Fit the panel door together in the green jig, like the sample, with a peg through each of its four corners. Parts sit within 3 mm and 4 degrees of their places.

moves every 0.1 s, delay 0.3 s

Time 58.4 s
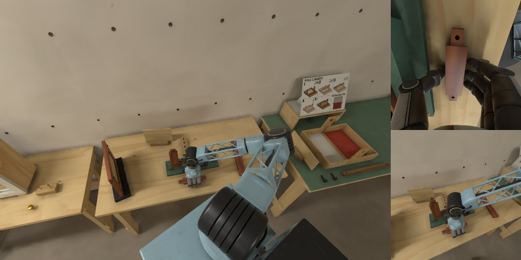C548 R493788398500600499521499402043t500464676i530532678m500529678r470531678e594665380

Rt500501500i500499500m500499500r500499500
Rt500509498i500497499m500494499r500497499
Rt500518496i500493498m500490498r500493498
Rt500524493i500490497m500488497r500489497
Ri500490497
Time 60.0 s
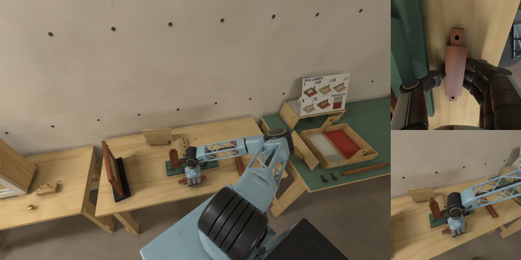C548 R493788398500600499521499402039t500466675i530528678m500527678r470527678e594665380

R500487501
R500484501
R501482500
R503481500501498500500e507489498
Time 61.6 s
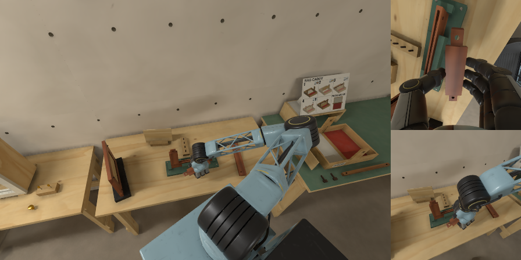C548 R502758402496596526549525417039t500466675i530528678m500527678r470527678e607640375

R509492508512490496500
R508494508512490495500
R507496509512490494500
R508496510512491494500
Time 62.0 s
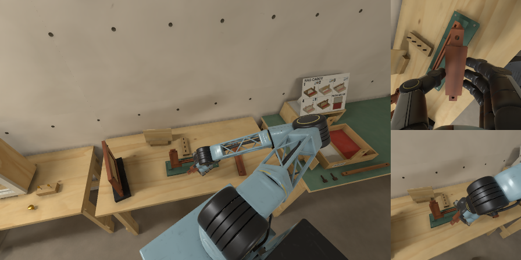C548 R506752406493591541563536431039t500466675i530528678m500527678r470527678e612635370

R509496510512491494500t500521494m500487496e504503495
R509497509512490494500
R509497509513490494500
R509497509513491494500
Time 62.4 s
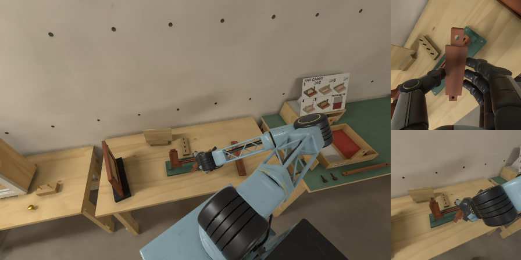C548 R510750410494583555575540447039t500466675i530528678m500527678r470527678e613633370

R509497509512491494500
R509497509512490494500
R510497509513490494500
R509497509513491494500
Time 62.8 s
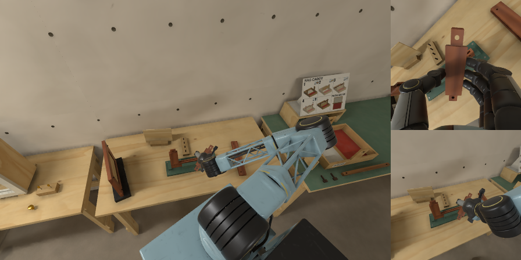C548 R513748414492573568584541465038t500466675i530528678m500527678r470527678e615634367

R509497510512491494500
R509497511512491494500
R509498511513491494500
R508498510513492494500
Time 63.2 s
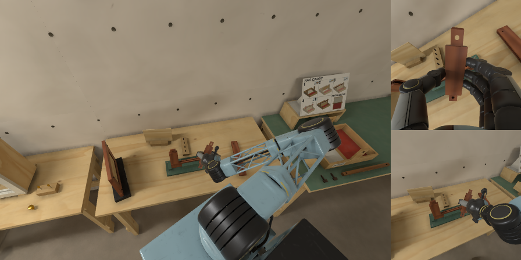C548 R517747418488561578591537485038t500466675i530528678m500527678r470527678e617634365

R507500509514494494500
R505502509515496494500
R503504508515497494500
R503504509515498493500
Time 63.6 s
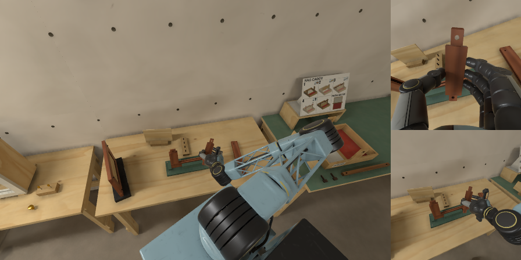C548 R520745423483548586595530502038t500466675i530528678m500527678r470527678e618635363

R503504509515498493500
R504504509515498494500e496527498
R504504508516498494500
R504504508516498493500
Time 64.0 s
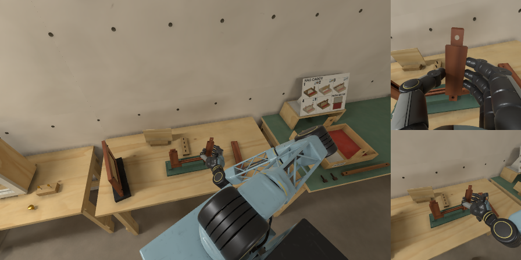C548 R522747427483531594597519512038t500466675i530528678m500527678r470527678e617644363

R503504509515498493500
R503505509514498494500
R503508505510499496500
R502510502506499498500
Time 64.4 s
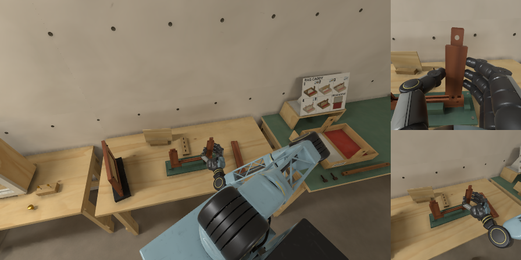C548 R524747431481511598598506518038t500466675i530528678m500527678r470527678e615653363

R500506500
hold
hold
R500500500
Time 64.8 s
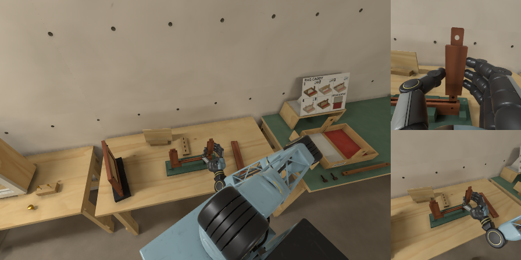C548 R525750433479500598598499521038t500466675i530528678m500527678r470527678e612660364

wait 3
R500502500500501500500
R500504500
R499504500500502500500
R499503500
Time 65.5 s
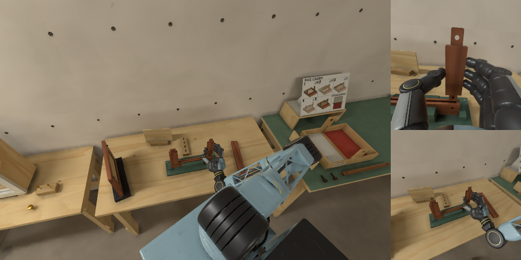C548 R525750433480500598598499520038t500466675i530528678m500527678r470527678e612661364

R499502500
hold
hold
hold
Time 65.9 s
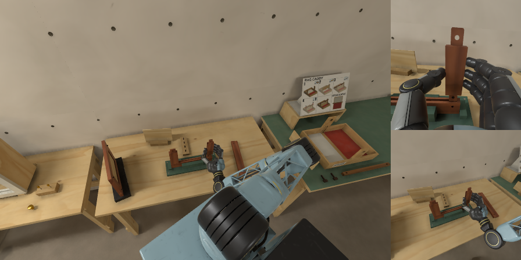C548 R524752433482500598598499518038t500466675i530528678m500527678r470527678e611663364

hold
R500500499
hold
R499501499
R499501500
R499502500
R499502500
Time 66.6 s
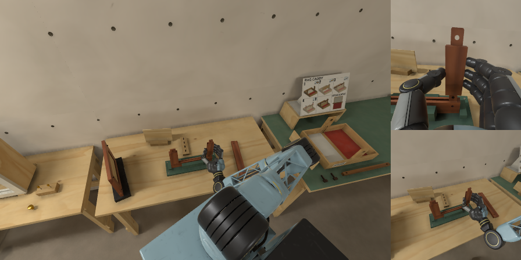C548 R524752433482500598598499518038t500466675i530528678m500527678r470527678e611663364

R499502500
R500502501
R500503501
R500503500
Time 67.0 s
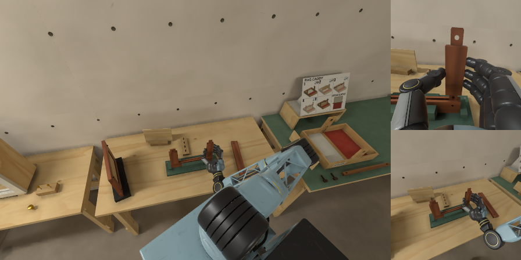C548 R524753433482500598598499518038t500466675i530528678m500527678r470527678e611664364

R500503499
R500503499
R500504500
R500505500
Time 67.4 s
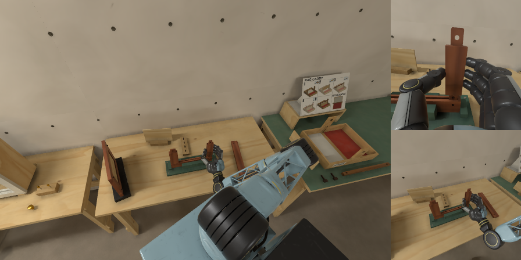C548 R524754433482500598598499518038t500466675i530528678m500527678r470527678e610665364

R500505500
R500505500
R500505500t500520494m500486495
R501505500
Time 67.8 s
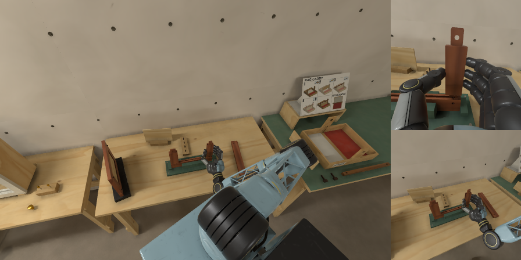C548 R524756433482500598598499518038t500466675i530528678m500527678r470527678e610666364

R501504500
R500504500
R500504500
R500504500
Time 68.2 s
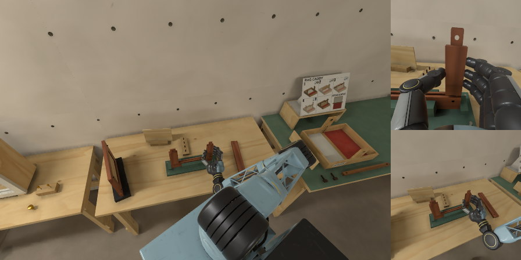C548 R524758433482500598598499518038t500466675i530528678m500527678r470527678e609668364

R500504500
R499503499
R499503499
R499504500
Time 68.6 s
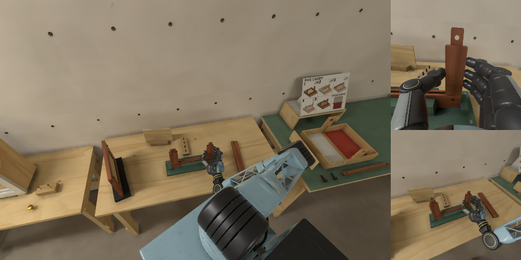C548 R524760433482500598598499518038t500466675i530528678m500527678r470527678e609669364

R500500500
hold
hold
hold
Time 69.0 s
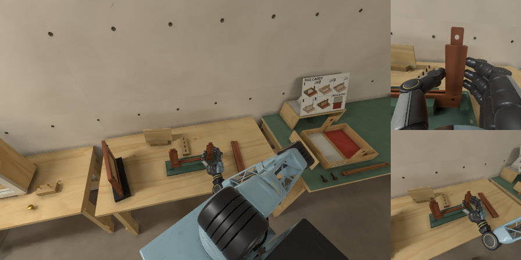C548 R524760433482499598598499518038t500466675i530528678m500527678r470527678e608670364

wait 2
Rt500512497i500494498m500492497r500493498
Rt500502500i500499500m500499500r500499500
Rt500499500i500501500m500501500r500501500
R499500500
Rt500499500i500501500m500501500r500501500
Ri500501500r500501500
Rt500496500i500504500m500504500r500504500
Rt500491500i500510500m500511500r500512500
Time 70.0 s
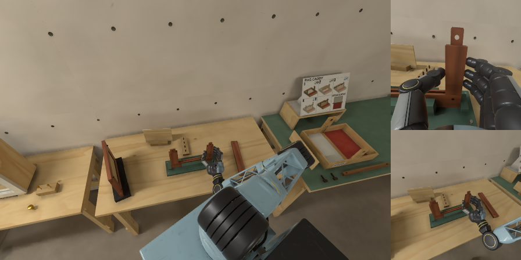C548 R524760433482500598598499518042t500464676i530529678m500529678r470529678e608669364

Rt500488500i500512500m500514500r500513500
Ri500511500r500511500
Rt500495500
Rt500499500
Rt500501500
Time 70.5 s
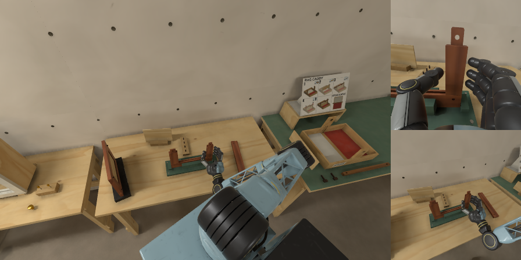C548 R524760433482500598598499518058t500457676i530538678m500538678r470538678e608669364

hold
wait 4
R502499491497500499500
R504496482495499499500
R505490476491499498500
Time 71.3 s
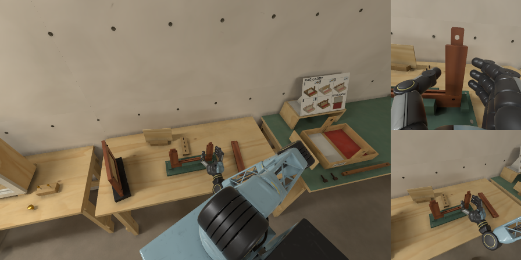C548 R524760433482500598598499518068t500453676i530544678m500544678r470543678e608669364

R503485477489498497500
R500481481487497493500
R499478486487497491500
R497474491486497489500
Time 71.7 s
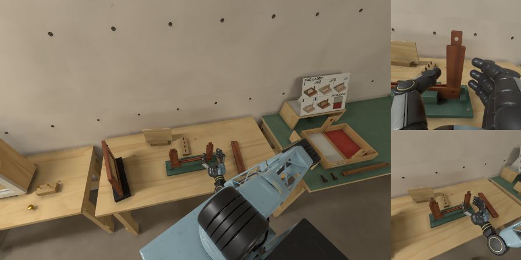C548 R525758426481509598598498519068t500453676i530544678m500544678r470543678e611664363

R495473493486497489500
R494473494486497489500
R494473495487497489500
R493473498487497489500
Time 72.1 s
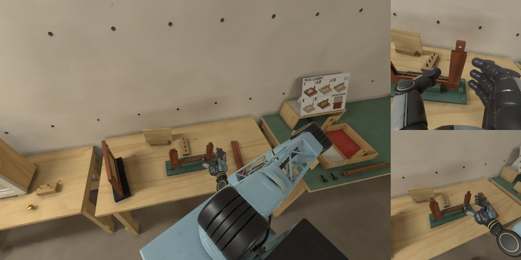C548 R525749420480530593596490524068t500453676i530544678m500544678r470544678e614644367

R491475500487496489500
R488477503488494489500
R486479505489492488500e464434515
R484479507489491488500
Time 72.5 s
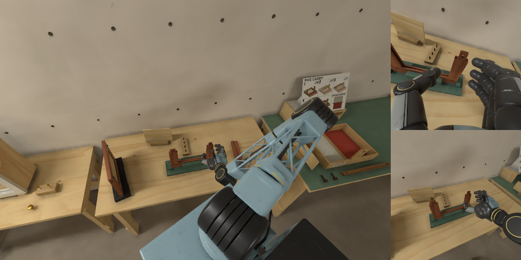C548 R523738418482550585593481531068t500453676i530544678m500544678r470544678e608618374

R483480508489491489500
R482480508489491489500
R482481508489490489500
R482481508489490489500
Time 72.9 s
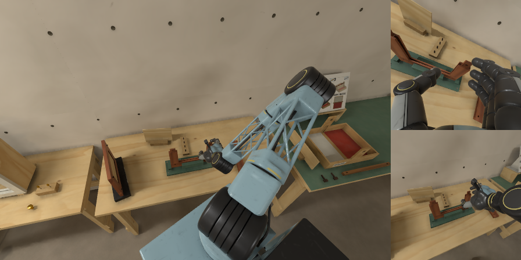C548 R517729420482565574585472545068t500453676i530544678m500544678r470544678e594592380

R483481509489491489500
R482481509489491488500
R481483510489491488500e434452493
R479486512490492490500
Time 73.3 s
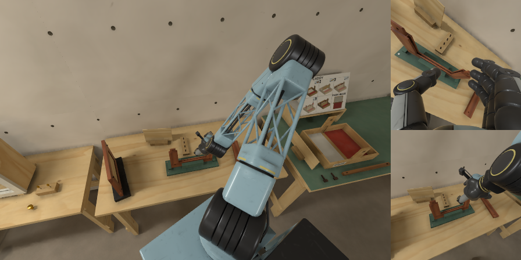C548 R510722422484577561573468560068t500453676i530544678m500544678r470544678e574567382

R479491513491492492500e445474496
R477496515492492493500
R475499518493491494500
R473502519494492495500
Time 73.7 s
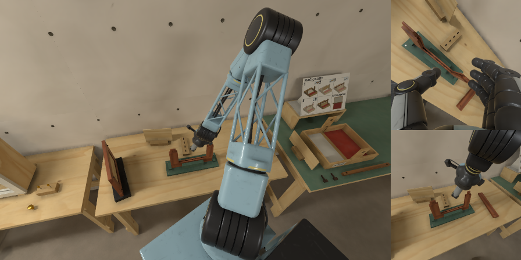C548 R503717426489587548560467573068t500453676i530544678m500544678r470544678e549549380

R474502518494492496500
R475502516495493496500
R476502515495493496500
R476503515495494497500
